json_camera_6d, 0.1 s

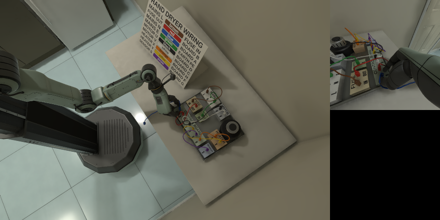R 68 -7 1158, 60 18 78, -10 98 -15, 11, tips 20 36 148, 21 78 150, 8 53 86, -13 49 80. Base. Camera 2045, -8 -28 -96
{"arm": {"position": [0.068, -0.007, 1.158], "rotation": [0.791, -0.016, -0.612, -0.097, 0.984, -0.152], "gripper": 0.011, "thumb": [0.020, 0.036, 0.148], "index": [0.021, 0.078, 0.150], "middle": [0.008, 0.053, 0.086], "ring": [-0.013, 0.049, 0.080]}, "base": [0.000, 0.000, 0.000]}

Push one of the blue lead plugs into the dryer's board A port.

{"arm": {"position": [0.064, -0.009, 1.150], "rotation": [0.792, -0.016, -0.611, -0.098, 0.984, -0.152], "gripper": 0.013, "thumb": [0.020, 0.034, 0.148], "index": [0.021, 0.076, 0.151], "middle": [0.008, 0.053, 0.088], "ring": [-0.013, 0.049, 0.079]}, "base": [0.000, 0.000, 0.000]}
